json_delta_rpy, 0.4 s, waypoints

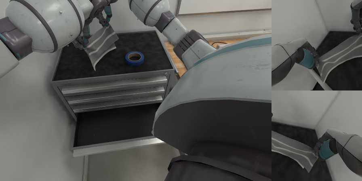R 746 -631 1128, 3 0 -100, 99 17 3, 0, tips 22 55 150, 29 70 154, 6 65 152. L 679 -408 1125, 4 -2 -100, -98 -22 -3, 0, tips 25 -57 150, 30 -74 156, 5 -63 152. Camera 106 -62 1518, 38 -52 -77, -80 -60 0

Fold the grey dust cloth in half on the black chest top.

{"right": {"position": {"x": 25.1, "y": -5.7, "z": -20.5}, "thumb": {"thumb_x": 4.1, "thumb_y": 27.4, "thumb_z": -13.8}, "index": {"index_x": 0.0, "index_y": -24.0, "index_z": -11.0}, "middle": {"middle_x": 0.8, "middle_y": -7.1, "middle_z": -3.7}}, "left": {"position": {"x": 24.7, "y": -5.8, "z": -20.9}, "rotation": {"roll": -1.1, "pitch": 0.1, "yaw": -2.7}, "thumb": {"thumb_x": 1.8, "thumb_y": -26.6, "thumb_z": -14.1}, "index": {"index_x": -1.0, "index_y": 29.8, "index_z": -13.2}, "middle": {"middle_x": 0.9, "middle_y": 6.5, "middle_z": -3.2}}}
